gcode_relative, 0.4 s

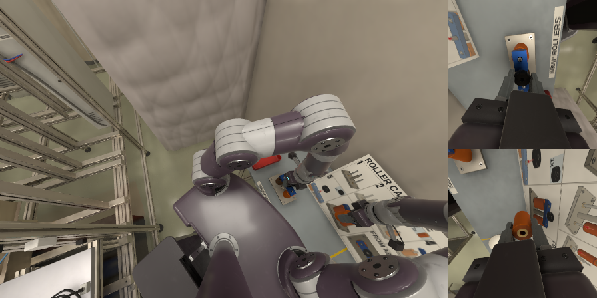R 366 -266 1034, 0 0 -100, 93 -37 0, 38. L 329 -37 990, 0 0 -100, -78 63 0, 33. Base. Camera -15 43 1685, 31 34 -89, 73 -69 0

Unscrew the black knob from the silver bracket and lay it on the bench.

T1 G91 G1 X0.0 Y0.0 Z0.0 A0.0 B0.0 C0.0 S24.0
T2 G91 G1 X0.6 Y-0.3 Z1.1 A0.1 B-0.1 C48.0 S19.7
